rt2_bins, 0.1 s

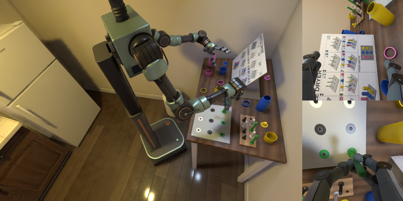R 460 -343 109, 4 15 -99, 65 74 14, 0, tips 0 -4 144, 12 10 147, -12 -1 143. L 640 -38 215, 16 -88 -44, -35 36 -87, 126, tips 0 75 145, 12 -74 147, -12 -74 147. Base. Camera -36 -755 994, 7 63 -77, 90 -37 -23

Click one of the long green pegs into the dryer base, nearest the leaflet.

0 128 128 127 130 128 128 255 128 128 128 128 128 128 128 128 128 128 128 128 128 128 128 0 128 128 128 128 128 128 128 128 128 128 128 128
